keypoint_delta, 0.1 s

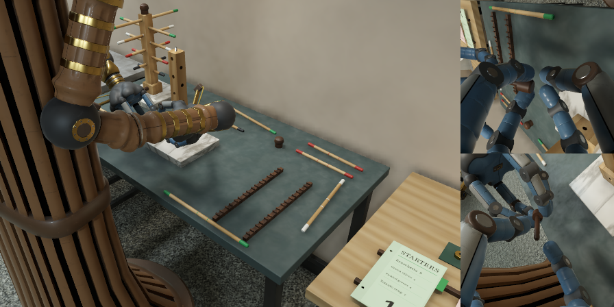R -208 688 1154, -66 47 59, 35 88 -31, 30, tips 0 -25 179, 146 0 158, 0 25 179, -144 0 160. L -269 734 1208, 57 64 -51, -81 54 -22, 18, tips 0 18 179, 20 2 180, -1 -20 180, -18 0 179. Camera 1657, 0 56 83, 100 -1 0

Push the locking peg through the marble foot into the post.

R509495493497496501501504498t500500500i500500500m500501500r497500497 L500500500512492503488508497t500500500i481486489m514518490r500500500
